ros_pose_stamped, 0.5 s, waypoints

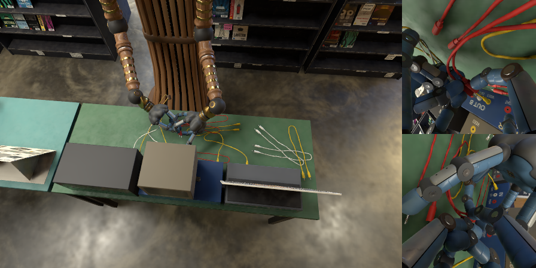R 546 121 859, 38 80 -46, 89 -19 41, 0, tips 0 17 153, 11 0 179, 0 -24 111, -10 -1 178. L 567 136 853, 27 -69 -67, -16 66 -74, 16, tips 0 17 163, 116 0 177, 0 -18 163, -124 0 174. Base. Camera 1104 346 2061, -41 -7 -91, -11 99 -3
right_pose: {position: {x: 0.5459, y: 0.1207, z: 0.8593}, orientation: {x: -0.592, y: -0.616, z: -0.493, w: 0.166}}
right_gripper: {position: 0.0000}
right_thumb: {thumb_x: 0.0000, thumb_y: 0.0166, thumb_z: 0.1532}
right_index: {index_x: 0.0110, index_y: -0.0004, index_z: 0.1789}
right_middle: {middle_x: -0.0001, middle_y: -0.0238, middle_z: 0.1112}
right_ring: {ring_x: -0.0101, ring_y: -0.0006, ring_z: 0.1785}
left_pose: {position: {x: 0.5671, y: 0.1357, z: 0.8525}, orientation: {x: -0.129, y: 0.905, z: -0.394, w: 0.095}}
left_gripper: {position: 0.0157}
left_thumb: {thumb_x: 0.0000, thumb_y: 0.0169, thumb_z: 0.1632}
left_index: {index_x: 0.1158, index_y: -0.0003, index_z: 0.1773}
left_middle: {middle_x: 0.0002, middle_y: -0.0184, middle_z: 0.1633}
left_ring: {ring_x: -0.1240, ring_y: 0.0001, ring_z: 0.1742}
base: {forward: 0.0000, left: 0.0000, turn_left: 0.000}

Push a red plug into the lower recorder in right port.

right_pose: {position: {x: 0.5459, y: 0.1205, z: 0.8591}, orientation: {x: -0.592, y: -0.616, z: -0.493, w: 0.166}}
right_thumb: {thumb_x: 0.0000, thumb_y: 0.0194, thumb_z: 0.1499}
right_index: {index_x: -0.0050, index_y: -0.0009, index_z: 0.1690}
right_middle: {middle_x: -0.0001, middle_y: -0.0257, middle_z: 0.1131}
right_ring: {ring_x: 0.0056, ring_y: -0.0003, ring_z: 0.1687}
left_pose: {position: {x: 0.5695, y: 0.1379, z: 0.8513}, orientation: {x: -0.129, y: 0.905, z: -0.395, w: 0.095}}
left_gripper: {position: 0.0131}
left_thumb: {thumb_x: 0.0000, thumb_y: 0.0169, thumb_z: 0.1627}
left_index: {index_x: 0.1155, index_y: -0.0003, index_z: 0.1775}
left_middle: {middle_x: 0.0002, middle_y: -0.0180, middle_z: 0.1628}
left_ring: {ring_x: -0.1250, ring_y: 0.0001, ring_z: 0.1742}
base: {forward: 0.0000, left: 0.0005, turn_left: 0.000}
